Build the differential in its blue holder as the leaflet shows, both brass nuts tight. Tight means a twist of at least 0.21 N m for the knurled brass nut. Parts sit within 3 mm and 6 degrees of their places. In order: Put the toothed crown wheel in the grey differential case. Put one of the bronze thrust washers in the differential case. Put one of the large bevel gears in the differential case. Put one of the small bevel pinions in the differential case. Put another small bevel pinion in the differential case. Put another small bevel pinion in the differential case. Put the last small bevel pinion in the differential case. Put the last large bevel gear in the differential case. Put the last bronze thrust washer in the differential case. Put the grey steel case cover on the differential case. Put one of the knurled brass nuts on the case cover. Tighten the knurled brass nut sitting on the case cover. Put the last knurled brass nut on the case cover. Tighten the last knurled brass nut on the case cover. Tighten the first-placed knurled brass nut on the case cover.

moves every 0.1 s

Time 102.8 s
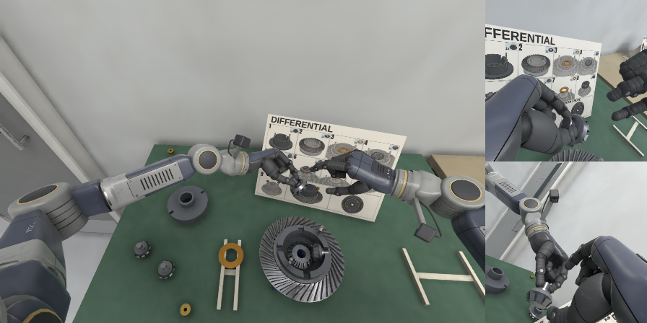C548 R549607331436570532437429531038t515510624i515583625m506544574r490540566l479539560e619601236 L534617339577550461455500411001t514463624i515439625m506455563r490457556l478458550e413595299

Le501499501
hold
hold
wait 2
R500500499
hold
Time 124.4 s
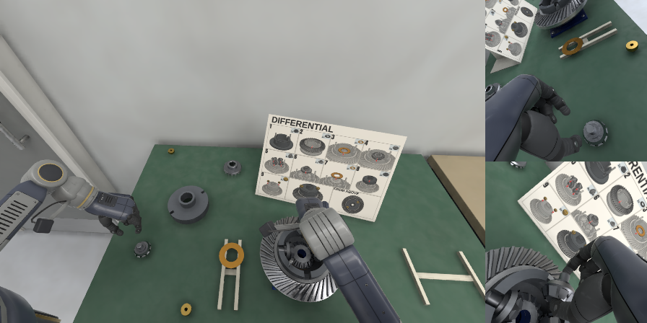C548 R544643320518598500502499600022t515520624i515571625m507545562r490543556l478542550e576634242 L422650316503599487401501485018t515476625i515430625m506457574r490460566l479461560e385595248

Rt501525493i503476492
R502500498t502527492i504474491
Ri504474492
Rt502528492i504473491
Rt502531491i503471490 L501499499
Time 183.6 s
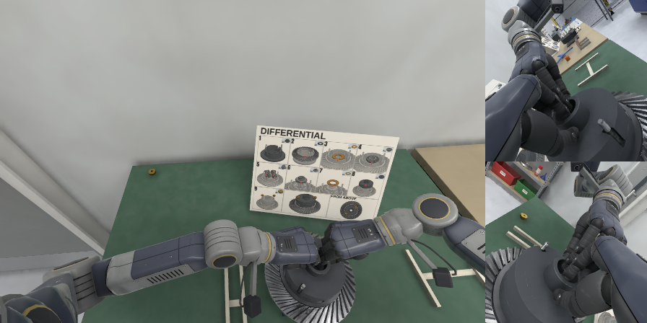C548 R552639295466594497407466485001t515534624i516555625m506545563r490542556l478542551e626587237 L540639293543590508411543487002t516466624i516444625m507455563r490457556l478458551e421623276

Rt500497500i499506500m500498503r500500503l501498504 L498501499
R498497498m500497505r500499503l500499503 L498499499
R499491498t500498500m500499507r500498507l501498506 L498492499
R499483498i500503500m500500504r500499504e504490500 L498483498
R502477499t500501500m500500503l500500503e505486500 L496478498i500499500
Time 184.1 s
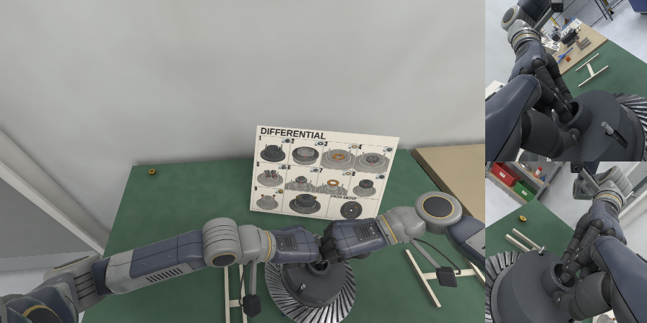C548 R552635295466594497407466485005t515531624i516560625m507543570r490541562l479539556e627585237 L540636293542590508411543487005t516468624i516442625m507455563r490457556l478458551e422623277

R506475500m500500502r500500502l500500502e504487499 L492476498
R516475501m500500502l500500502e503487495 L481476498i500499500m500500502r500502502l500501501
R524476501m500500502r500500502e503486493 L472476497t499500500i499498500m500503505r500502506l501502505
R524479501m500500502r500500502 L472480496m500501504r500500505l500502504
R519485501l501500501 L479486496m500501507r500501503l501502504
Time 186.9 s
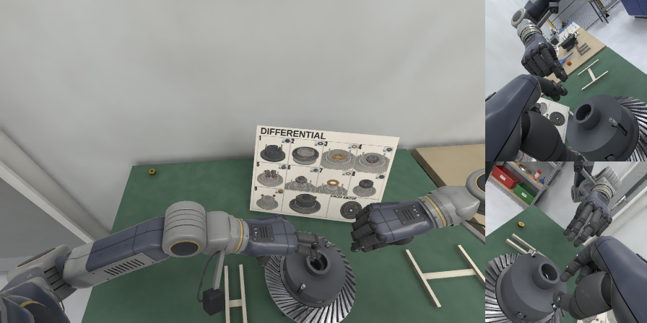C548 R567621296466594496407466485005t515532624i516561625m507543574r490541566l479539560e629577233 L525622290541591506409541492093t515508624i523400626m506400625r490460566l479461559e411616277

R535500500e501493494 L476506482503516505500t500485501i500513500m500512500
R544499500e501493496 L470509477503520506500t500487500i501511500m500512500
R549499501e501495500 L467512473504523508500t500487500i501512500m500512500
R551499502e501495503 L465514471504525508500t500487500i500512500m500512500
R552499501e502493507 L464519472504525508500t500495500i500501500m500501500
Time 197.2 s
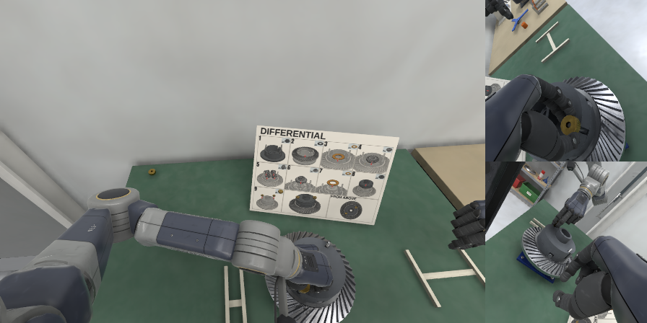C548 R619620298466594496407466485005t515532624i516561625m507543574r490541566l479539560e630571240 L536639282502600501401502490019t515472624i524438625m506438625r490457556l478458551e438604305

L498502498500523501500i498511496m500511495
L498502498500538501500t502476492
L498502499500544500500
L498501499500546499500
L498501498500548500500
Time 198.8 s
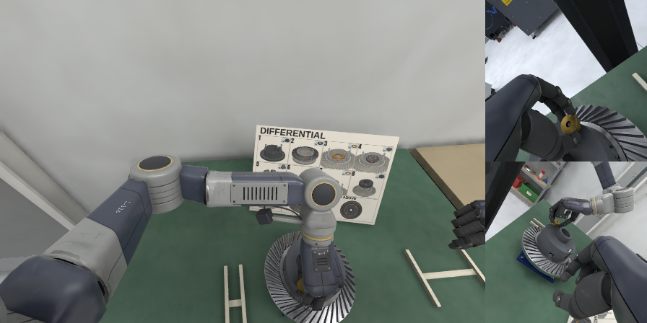C548 R618620298466594497407466485005t515532624i516561625m507543574r490541566l479539560e630571239 L536639282501600498488502599021t516472624i524437625m507437625r490457556l478458551e461589313

L499499500500497500500t500503500i500498500m501497500
L499496500500495500500t500503500i500497500m500497500
L499491499500491500500t500508500i500491500m500491500r500501502l500501502
L498489499501486500500t500506500i500490500m499491500r500501504e487496503
L498492499501481500500i500493500m499494500r501503505l501502506e482496503
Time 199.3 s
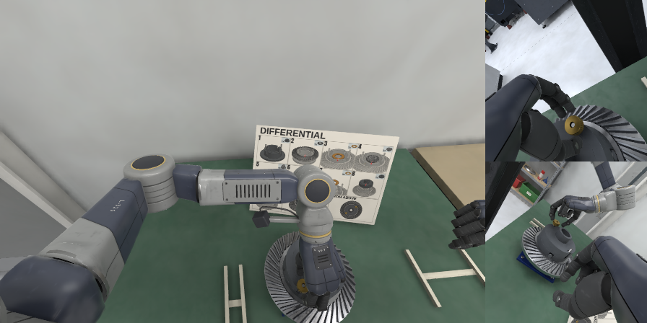C548 R618620298466594496407466485005t515532624i516561625m507543574r490541566l479539560e630571239 L536636282501600499474501597037t515480624i524428625m507428625r490458558l478459552e457588314

L498494499500476500500i500498500r500501506l501501503
L499495499499472500500r500500504l501502504
L499496499500473499500r500500504l501501503
L499497499500476499500r500500502
L499497499500480500500r500500502l500500502e485498500
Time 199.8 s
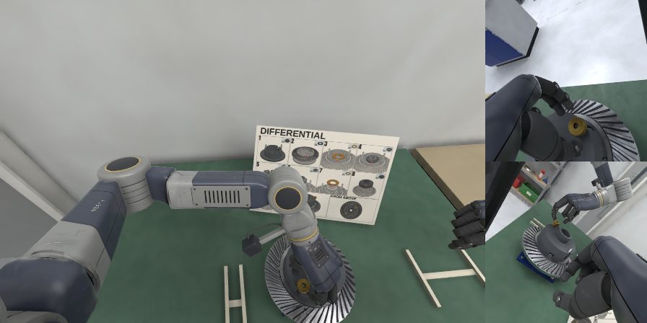C548 R618620298466594496407466485005t515532624i516561625m507543574r490541566l479539560e630571239 L536634282502600499433501574041t515481624i524426625m506426625r490460565l479461558e445590313

L499497499500484500500r500500501
L499498499500490500500
hold
hold
hold
Lt506497501i500495501m500498501
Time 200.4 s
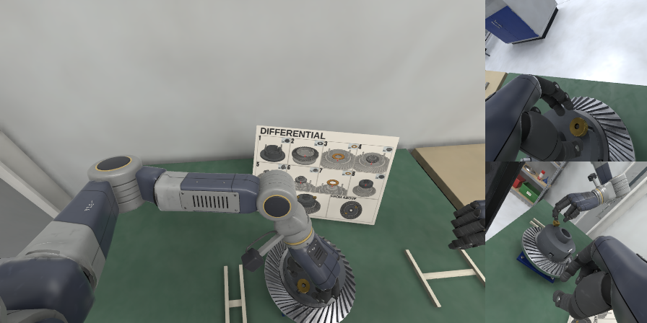C548 R618620298466594496407466485005t515532624i516561625m507543574r490541566l479539560e630571239 L536633282501600499422501562041t515481624i524426625m506426625r490460566l479461559e442589313

Lt530483498i501477499m500488502r500501508l500500502
Lt549461485i502454490m500456500r498488538l500500516
Lt546443467i502445478m499438488r494444553l491475542
Lt518436456i502455473m498438476r493401526l482432535
Lt490448461i501476482r494409495l480420509
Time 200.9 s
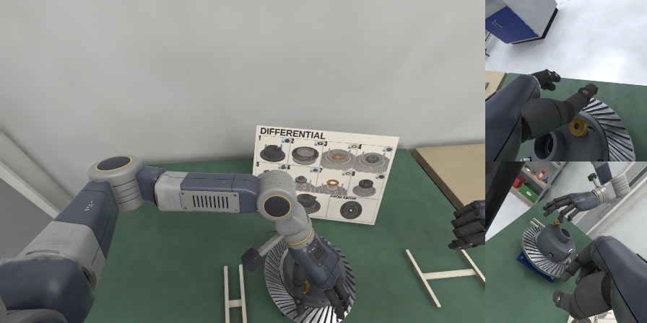C548 R618620298466594496407466485005t515532624i516561625m507543574r490541566l479539560e630571239 L536633282501600499422501562046t572426596i526367607m506364617r485409621l472438602e442589313

Lt487472478i500493493m499489492r498452482l487445489
Lt495492494i498505505m499503502r500488490l497482489
Lt498508507i493527520m499526515r501507505l499496496
Lt493523513i491558528m499575512r503551518l503521511
Lt480537511i493579519m501593481r506590495l512561506
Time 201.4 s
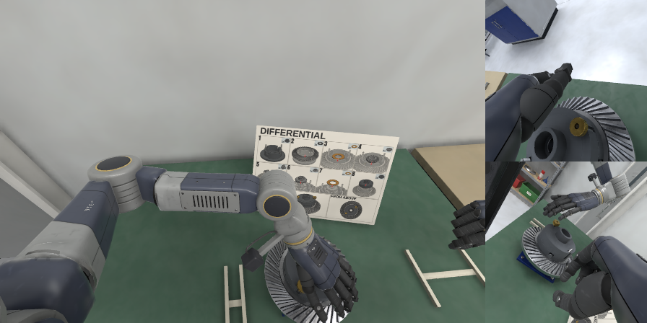C548 R618620298466594496407466485005t515532624i516561625m507543574r490541566l479539560e630571239 L536633282501600499422501562009t557407583i520384619m503382623r484375612l459386593e442589313

Lt468545500i497564506m503574454r506586458l518576477
Lt471537493i499535498m502533458r503548448l513554459
Lt482520494i500507498l508519464
Lt492507496i500502499m500502493l503502488
Lt498502498i501504499m500500496r501500497l501500495
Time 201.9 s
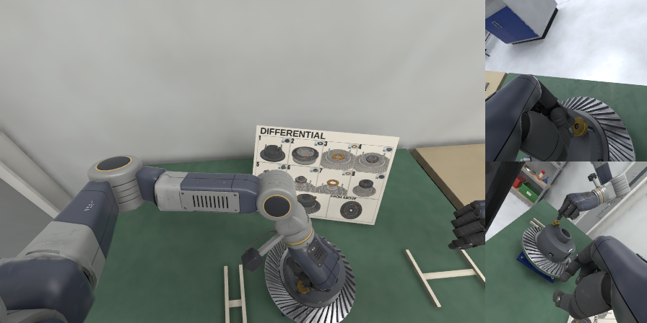C548 R618620298466594496407466485005t515532624i516561625m507543574r490541566l479539560e630571239 L536633282501600499422501562000t523454582i517449625m506456577r490460568l477462562e442589313

L500502491t498502499i500502499l501499497
L502507479i500501500
L499510479
L494512490
L489510502
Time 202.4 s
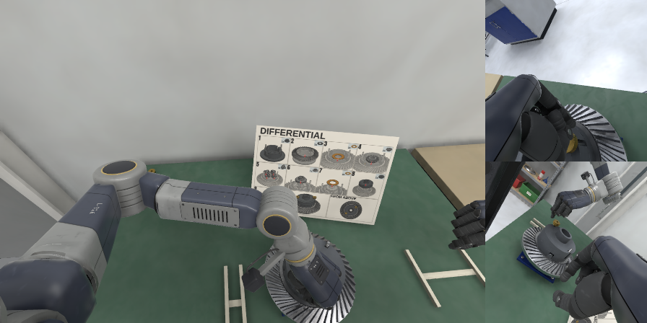C548 R618620298466594497407466485005t515532624i516561625m507543574r490541566l479539560e630571240 L535637276501600500422501563000t521456581i517452625m506456575r490460567l478461559e442592312

L487505511
L489501514e488498499
L494500514e494496501
L501500514
L506500515
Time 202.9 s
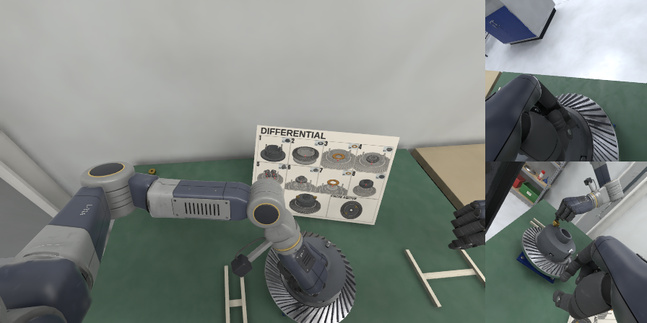C548 R619620298466594497407466485005t515532624i516561625m507543574r490541566l479539560e631571240 L532639282501600499422501563000t521456581i518455624m506456575r490460567l478461559e438592312

L512500513i499498501
L515500507i499494502
L515500500i498493503
L513499492t500499500i498490503
L510499486i498489504
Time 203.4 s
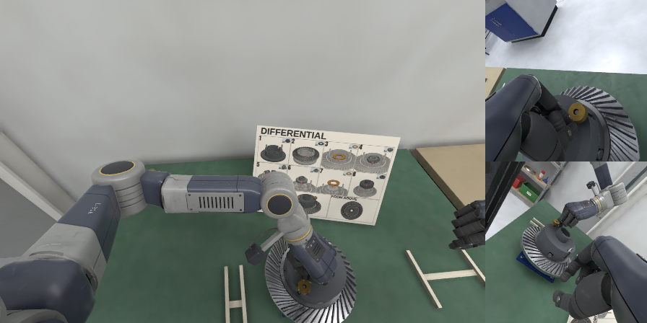C548 R619620298466594496407466485005t515532624i516561625m507543574r490541566l479539560e630571239 L538639286501600500422501562000t521457581i519461621m506456575r490460567l478461559e443591312

L506499481
L500500478i497484506
L493500476i498488504e499500500
L488499485i499496501
L486499494i500499500
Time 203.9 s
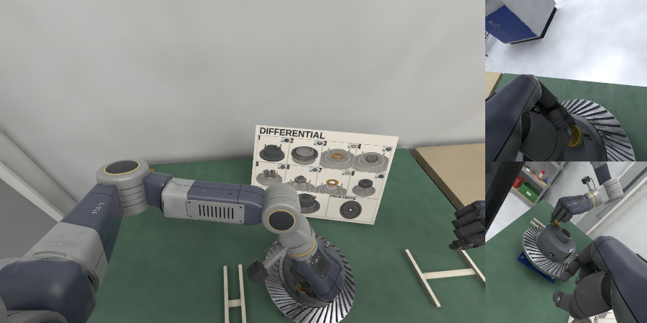C548 R618620298466594497407466485005t515532624i516561625m507543574r490541566l479539560e630571239 L537639279501600500422501563000t521456581i516446626m506456575r490460567l478461559e443591313

L487500500i501505499
L488501504i501507498
L491501508i501507498
L493500512i501507498
L498499515i501507498
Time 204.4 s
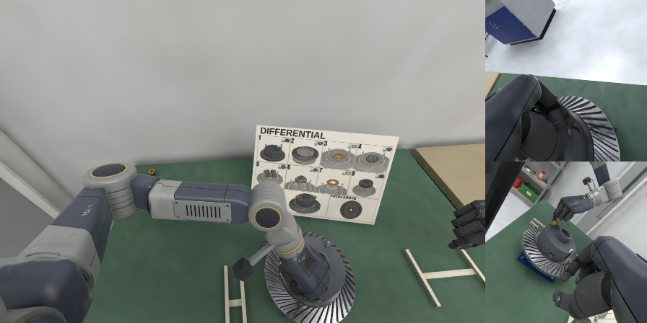C548 R618620299466594497407466485005t515532624i516561625m507543574r490541566l479539560e630571240 L532639280501600499422502563000t521456581i517447626m506456575r490460567l478461559e438592312

L505499518
L512499517i500506498
L516498510e513495504
L516499500i499498501e514495504
L514499493
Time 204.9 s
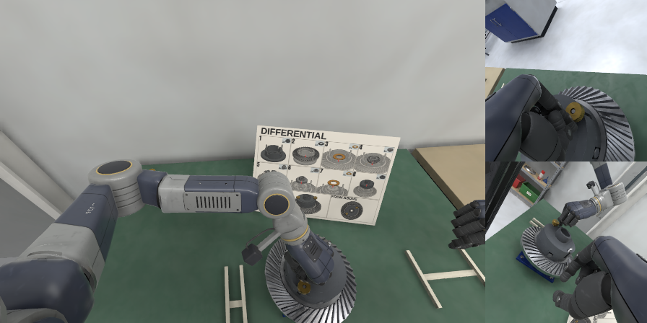C548 R619620298466594496407466485005t515532624i516561625m507543574r490541566l479539560e630571239 L536639286501600499422501562000t521456580i519460622m506456575r490460567l478461559e442591312

L510499487
L505500482i499495502
L499500479i498493503
L492500476i498492503
L486501478i498493502
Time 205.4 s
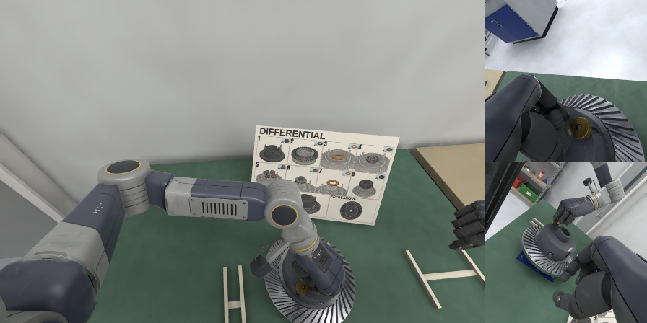C548 R618621298466594496407466485005t515532624i516561625m507543574r490541566l479539560e629571238 L538639280501600499422501563000t521456581i517449625m506456575r490460567l478461559e444591311

L484501489
L485500499i499499500
L487500505i499500500
L491500509i500501500
L495500512i500501500e493496501
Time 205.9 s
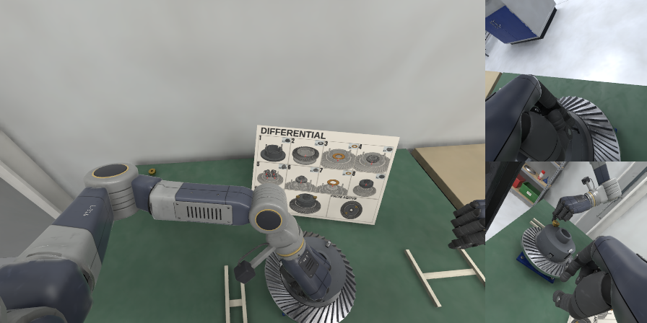C548 R619620299466594497407466485005t515532624i516561625m507543574r490541566l479539560e631571240 L533639279501600499422502562000t521456581i517449625m506456575r490460567l478461559e439593311

L500500514i500503499
L505500517
L511499518i500504499
L516498512i499499500
L517500501
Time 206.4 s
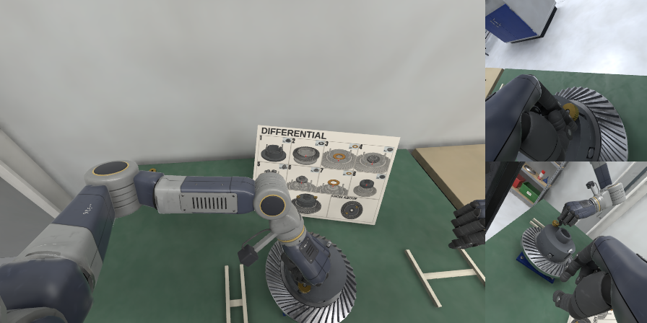C548 R619620298466594496407466485005t515532624i516561625m507543574r490541566l479539560e631571240 L535639286501600499422501563000t521456580i518459622m506456575r490460567l478461559e441591312

L515500493
L510499487i498492503
L505499482i498490505
L500499478i497488505
L494500476i497486506
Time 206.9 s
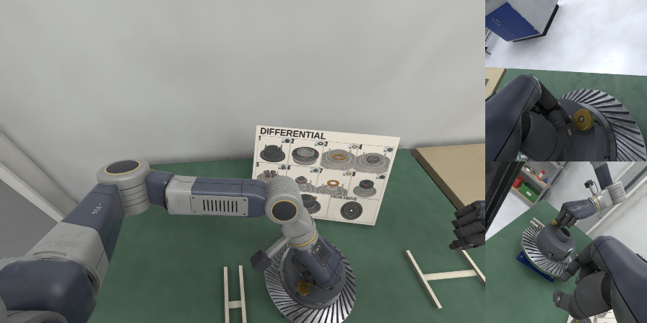C548 R618620297466594496407466485005t515532624i516561625m507543574r490541566l479539560e630571238 L539639284502600501421501562000t521456580i519460621m506456575r490460567l478461559e445591311

L488500474i497487505e495501499
L483500483i499497501e489499499
L484499497i499498500
L486500506i500503499
L491500511i501505499
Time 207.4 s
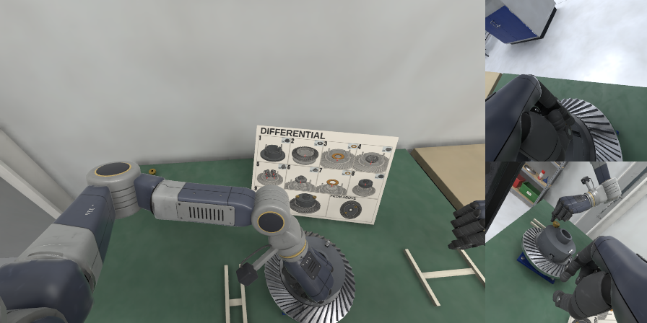C548 R619620299466594497407466485005t515532624i516561625m507543574r490541566l479539560e631572240 L533640279502600500422501562000t521456581i516448626m506456575r490460567l478461559e440592312

L495500512
L500500514i501504499
L506500517i500504499
L512500516i500502499
L515499508i499497501
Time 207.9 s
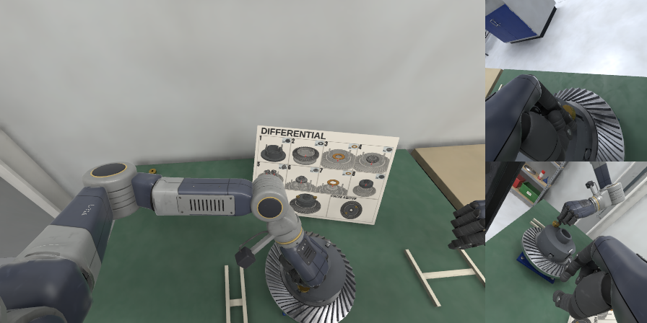C548 R619620299466594497407466485005t515532624i516561625m507543574r490541566l479539560e631572240 L534640286501600499422501563000t521456580i518458623m506456575r490460567l478461559e440592312

L516499500i499498501
L515499492
L510499486i499496502e512497503
L504499482
L498499480t500499500i498492503
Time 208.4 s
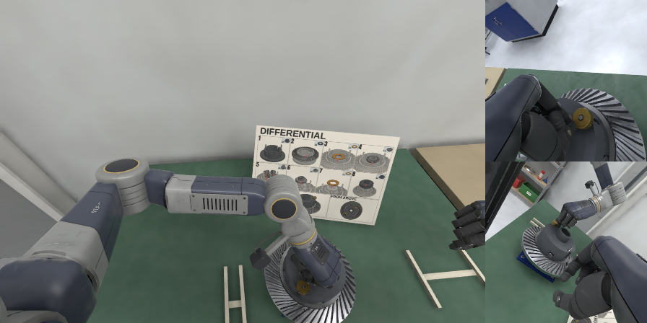C548 R618620298466594496407466485005t515532624i516561625m507543574r490541566l479539560e630571238 L539639284502600501422501562000t521457580i518457623m506456575r490460567l478461559e444590312

L492500477i498494502
L486501482i499495501
L484500491i499499500
L485500499i499500500
L488501505
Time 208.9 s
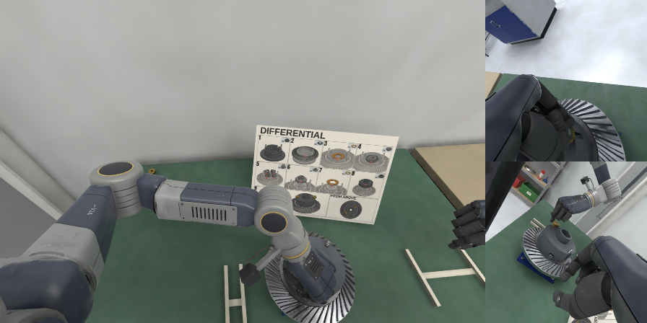C548 R618620298466594497407466485005t515532624i516561625m507543574r490541566l479539560e630571240 L534639279502600500422502563000t521456580i516448626m506456575r490460567l478461559e441592312

L492501509i500501500
L495500512
L499499515i500503499
L504499518e502496502
L510500518i500508498e508494504
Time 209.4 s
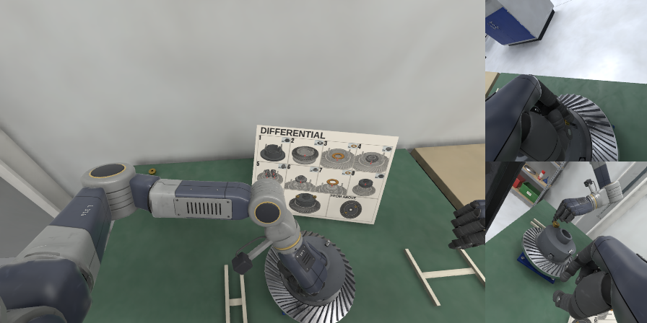C548 R619620299466594497407466485005t515532624i516561625m507543574r490541566l479539560e631571241 L532640282500600498423502564000t521456580i517442627m506456575r490460567l478461559e439592313

L516500519i500510497
L521500517i499510497
L523499515i499509497
L523499512i499508497
L520499509i499508497
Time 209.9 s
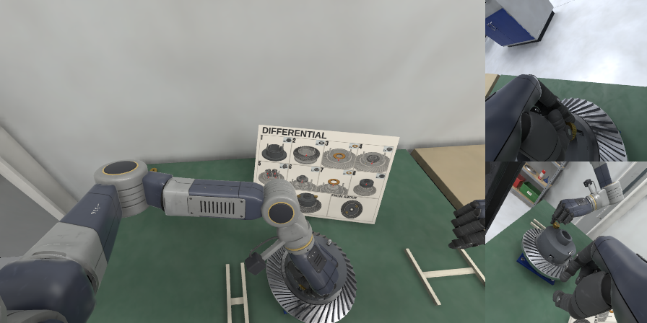C548 R619620299466594497407466485005t515532624i516561625m507543574r490541566l479539560e632571242 L539639283502600499423502563000t521456580i516443627m506456575r490460567l478461559e446592315

L508502502i501515495
Li502512496
Li501509496
Li501508497
L497499496
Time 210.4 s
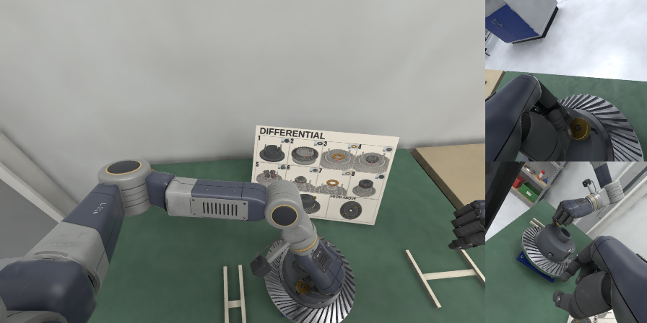C548 R618620298466594496407466485005t515532624i516561625m507543574r490541566l479539560e630571239 L539640282502600500422502562000t521456580i517450625m506456575r490460567l478461559e445591313

L498500497
L495500494i502511496
L491500490
L486499490i502511496
L484500494
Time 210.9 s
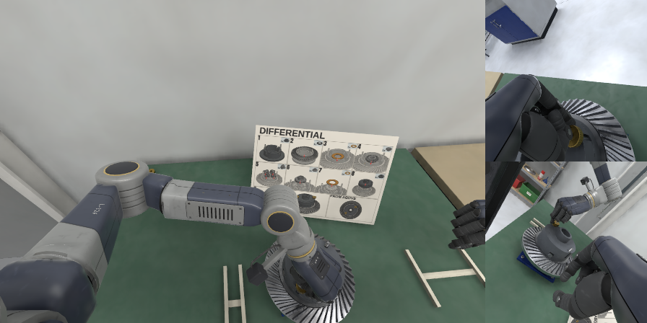C548 R618620298466594496407466485005t515532624i516561625m507543574r490541566l479539560e629571239 L537640278502600499422502562000t521456580i517451625m506456575r490460567l478461559e442592312

L484500501e489498499
L487500507e488496500
L491500511i501507497
L496500512i500503499
L501499512i499500500
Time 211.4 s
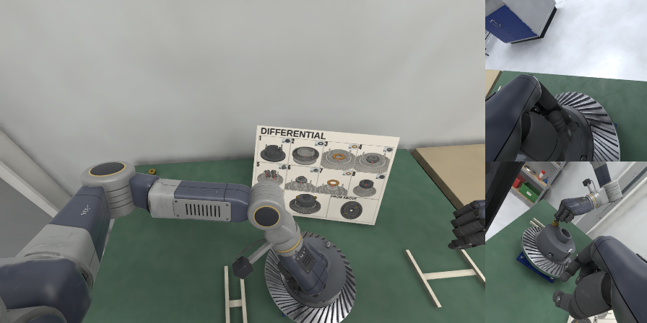C548 R619620298466594496407466485005t515532624i516561625m507543574r490541566l479539560e630571239 L532640282501600499422502562000t521457580i518458622m506456575r490460567l478461559e438592311

L505499510i499497501
L509499507i499496502
L513499503i499495502
L515499497i498494502
L514499492i498493503
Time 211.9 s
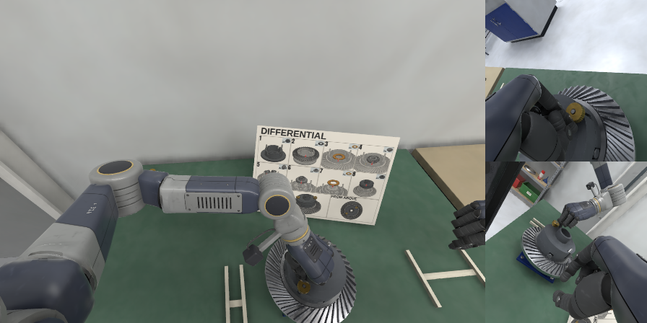C548 R619620298466594496407466485005t515532624i516561625m507543574r490541566l479539560e631571239 L537640286501600500422501562000t521457580i519461621m506456575r490460567l478461559e443591312

L509499485i498494503
L504500480i498493503
L497500479i498492503e500499501
L490500480i498494502
L486500488
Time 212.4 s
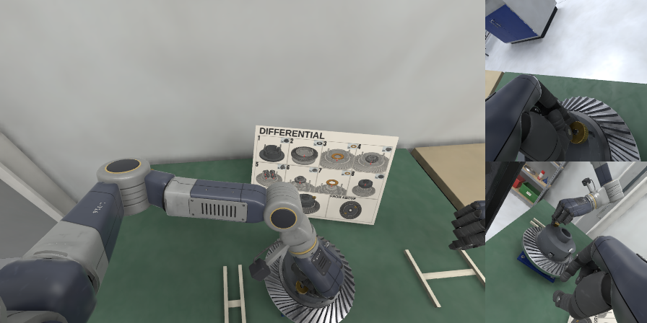C548 R618620298466594497407466485005t515532624i516561625m507543574r490541566l479539560e629571239 L538640280501600500422501563000t521456580i517448626m506456575r490460567l478461559e444591313

L485500495
L487500501i499499500
L488500506
L490500510i500503499
L491499513i501507498
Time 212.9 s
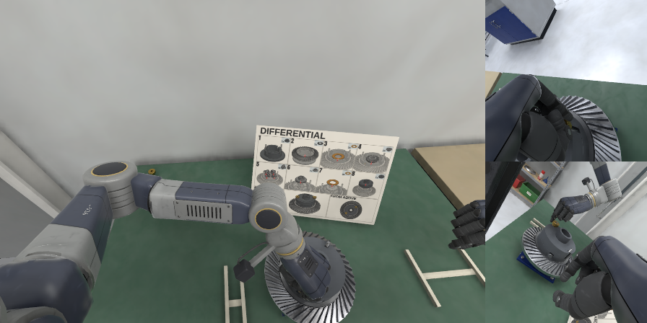C548 R618620298466594497407466485005t515532624i516561625m507543574r490541566l479539560e630571240 L532640280501600499422502563000t521456580i515439628m506456575r490460567l478461559e438592312

L494495515i501511497
L498489516i501514497
L507483512i501514496e506488506
L515480506i501512497e513486508
L511487496i500504499
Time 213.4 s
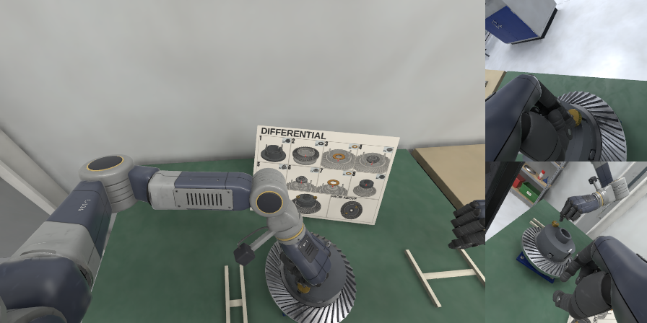C548 R619620299466594497407466485005t515532624i516561625m507543574r490541566l479539560e631571240 L533635285501600499422502563000t521456580i517452624m506456575r490460567l478461559e440588314

Li500500501
hold
hold
hold
hold
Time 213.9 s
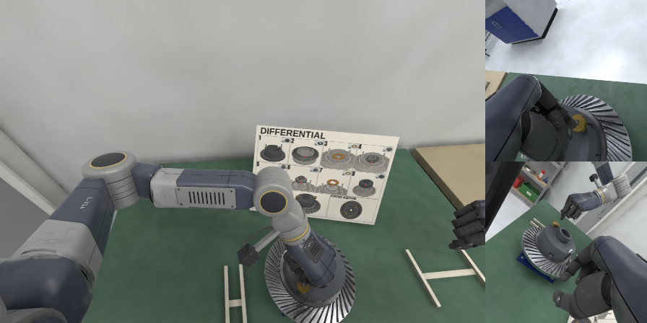C548 R619620298466594497407466485005t515532624i516561625m507543574r490541566l479539560e630571240 L534632284501600500422501563000t521456580i518453624m506456575r490460567l478461559e440587314

L500500500
L500500500
hold
hold
hold
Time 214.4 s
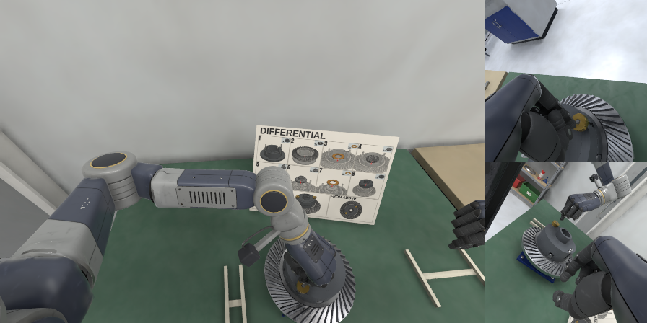C548 R618620298466594496407466485005t515532624i516561625m507543574r490541566l479539560e630571239 L534633284501600499422501563000t521456580i518453624m506456575r490460567l478461559e440587314

hold
Lt500500501i499496501
L499500499t499501514i499483504m500500509
Lt497516537i499465505m499489532
Lt494544542i502453502m499459547
Lt495554528i506456497m500446539l501500500
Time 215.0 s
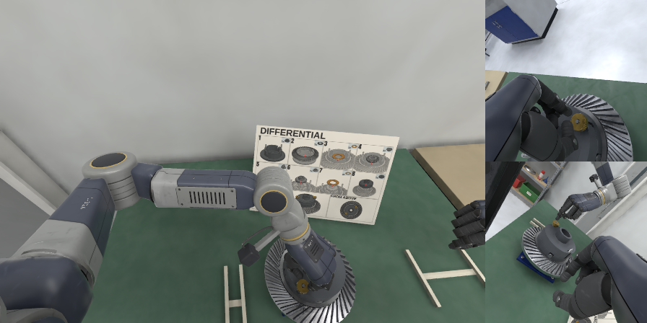C548 R618620298466594496407466485005t515532624i516561625m507543574r490541566l479539560e630571239 L534633284501600499422501562021t518470615i517423629m505446607r490460567l478461559e440587314

Lt498538509i504477497m501451519
Lt500519499i505487497m502472503
Lt500507498m501487499
hold
L499500499500497500500t499493501i501504500m500505500
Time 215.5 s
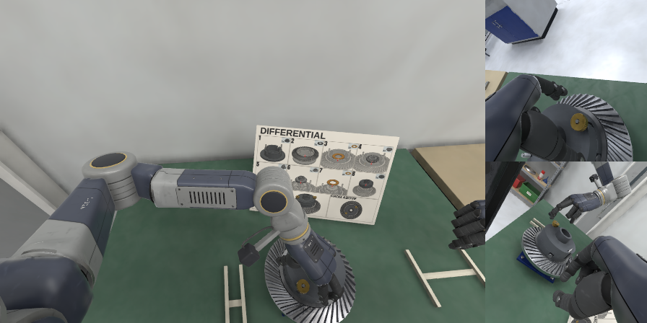C548 R618620298466594496407466485005t515532624i516561625m507543574r490541566l479539560e630571239 L534633284501600499422501562096t515511623i524396625m506394625r490460566l479461559e440587314

L500500498500488500500t500485501i500511500m500513500
L500500497500478500500t500486501i500510500
L500501496500474500500t500489500m500512500
L500501496501473499500t500489500i500508499m500512500
L500501496501473500500t500487500i500511500m500512500e497501499
